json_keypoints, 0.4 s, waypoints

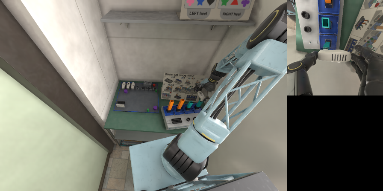R 483 -460 236, 2 0 -100, 100 -9 2, 98, tips 0 -63 177, 30 68 178, 0 58 178, -30 68 178. Base. Camera 15 186 952, 62 -14 -77, -22 -98 0
{"arm": {"points": [479.8, -460.4, 356.4, 423.7, -454.7, 235.0, 541.6, -465.2, 237.8], "thumb": [0.0, -63.2, 176.9], "index": [30.3, 68.1, 178.2], "middle": [0.0, 58.5, 178.3], "ring": [-30.3, 68.0, 178.1]}, "base": [0.0, 0.0, 0.000]}

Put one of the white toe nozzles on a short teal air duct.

{"arm": {"points": [477.9, -459.3, 348.2, 429.6, -453.8, 226.9, 532.4, -464.0, 229.6], "thumb": [0.0, -56.3, 177.0], "index": [30.3, 68.8, 178.1], "middle": [0.0, 47.7, 178.6], "ring": [-30.3, 68.4, 178.4]}, "base": [0.0, 0.0, 0.001]}
